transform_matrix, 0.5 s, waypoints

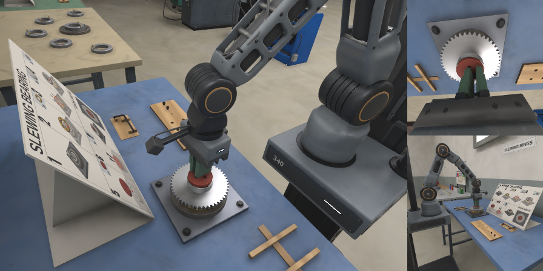R 427 -76 94, 0 0 -100, 6 -100 0, 9. Base. Camera 652 214 482, -47 -61 -63, -83 55 8
matrix: 0.998 0.063 0.005 0.427 0.063 -0.998 -0.003 -0.076 0.004 0.003 -1.000 0.094; gripper: 0.009
base: 0.000 0.000 0.000

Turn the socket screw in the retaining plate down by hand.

matrix: 0.736 -0.677 0.001 0.428 -0.677 -0.736 -0.005 -0.076 0.005 0.003 -1.000 0.094; gripper: 0.007
